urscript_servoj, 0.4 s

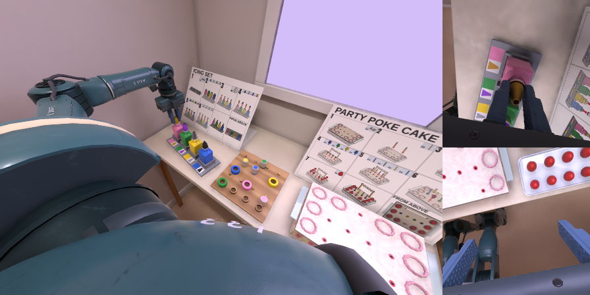R joints 96 87 -70 127 -73 110 -137, 300 -361 293, 0 0 -100, 0 -100 0, 110. L joints 66 81 -70 78 -93 86 -99, 413 571 127, 0 0 -100, 100 -9 0, 19. Torso joints 405. Base. Head 38 46. Camera 93 49 534, 55 43 -72, 62 -79 0
servoj([1.6798, 1.5206, -1.2225, 2.2185, -1.2775, 1.9272, -2.3893]) # right
rq_move(0) # right
servoj([1.1498, 1.4103, -1.2164, 1.3570, -1.6205, 1.4945, -1.7231]) # left
rq_move(211) # left
set_torso([0.405])
set_base([0.000, 0.000, 0.0000])
set_head([0.6638, 0.8043])

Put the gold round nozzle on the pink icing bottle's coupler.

rq_move(179) # left
set_head([0.6616, 0.8040])
